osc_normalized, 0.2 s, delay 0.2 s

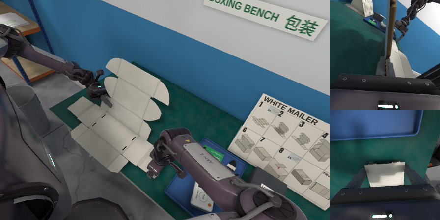R 422 -63 28, 10 19 -98, -97 -19 -14, 102. L 429 313 74, 9 -97 -22, -88 -19 43, 3. Base. Camera 174 -284 732, 50 46 -74, 74 -66 9

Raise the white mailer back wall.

[0.008, 0.004, -0.036, -0.017, 0.080, 0.003, -0.75, -0.042, -0.012, -0.040, 0.048, -0.216, 0.005, 0.94, 0.000, 0.000, 0.000]
